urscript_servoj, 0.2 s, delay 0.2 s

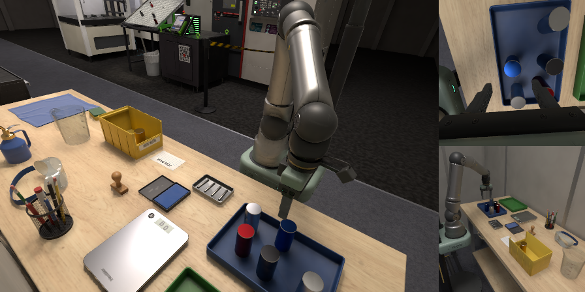R joints -10 8 23 112 -4 60 124, 401 216 158, 0 0 -100, 100 2 0, 71. Torso joints 505. Camera 834 303 578, -68 -49 -55, -61 79 5
servoj([-0.1672, 0.1471, 0.4074, 1.9520, -0.0683, 1.0541, 2.1564])
rq_move(89)
set_torso([0.505])

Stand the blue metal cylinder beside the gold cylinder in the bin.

servoj([-0.1953, 0.1966, 0.4113, 1.9730, -0.0918, 0.9845, 2.2014])
